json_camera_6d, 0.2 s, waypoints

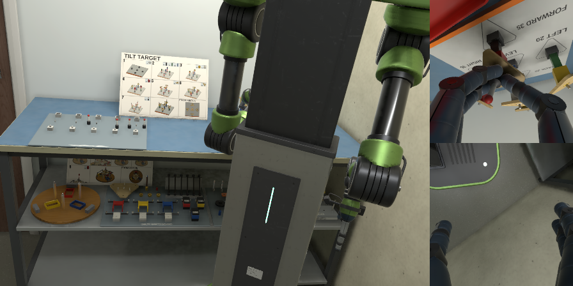R 435 304 1262, -4 81 59, 37 -53 76, 126, tips 0 -75 146, 12 74 147, -12 74 147. L 156 -130 1642, 0 49 87, -89 -39 22, 0, tips 0 7 143, 12 -7 145, -12 -14 147. Base. Camera 1509, 12 -90 -42
{"right": {"position": [0.435, 0.304, 1.262], "rotation": [-0.926, -0.254, 0.278, 0.374, -0.533, 0.759], "gripper": 0.126, "thumb": [0.000, -0.075, 0.146], "index": [0.012, 0.074, 0.147], "middle": [-0.012, 0.074, 0.147]}, "left": {"position": [0.156, -0.130, 1.642], "rotation": [-0.447, 0.781, -0.436, -0.895, -0.388, 0.222], "gripper": 0.000, "thumb": [0.000, 0.007, 0.143], "index": [0.012, -0.007, 0.145], "middle": [-0.012, -0.014, 0.147]}, "base": [0.000, 0.000, 0.000]}

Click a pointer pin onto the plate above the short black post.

{"right": {"position": [0.435, 0.304, 1.262], "rotation": [-0.926, -0.254, 0.278, 0.374, -0.532, 0.760], "gripper": 0.126, "thumb": [0.000, -0.075, 0.146], "index": [0.012, 0.074, 0.147], "middle": [-0.012, 0.074, 0.147]}, "left": {"position": [0.156, -0.128, 1.643], "rotation": [-0.447, 0.781, -0.436, -0.894, -0.388, 0.222], "gripper": 0.000, "thumb": [0.000, 0.000, 0.139], "index": [0.012, -0.003, 0.143], "middle": [-0.012, -0.003, 0.143]}, "base": [0.000, 0.000, 0.000]}
